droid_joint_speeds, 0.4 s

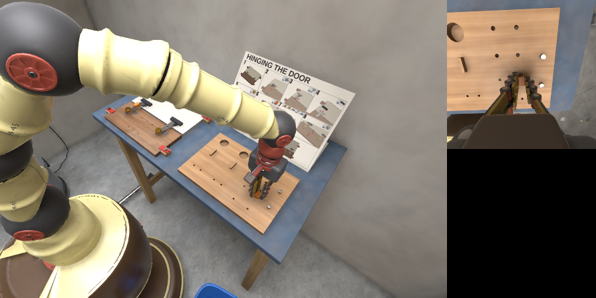R joints 39 12 26 87 0 55 -39, 484 -362 24, 0 0 -100, 1 -100 0, 15. Torso joints 58. Base. Camera 127 -486 642, 52 40 -76, 63 -78 2

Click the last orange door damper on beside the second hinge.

[0.00, -0.01, -0.02, -0.01, 0.00, 0.04, 0.00, 1.00, 0.000, 0.000, 0.000, 0.000]
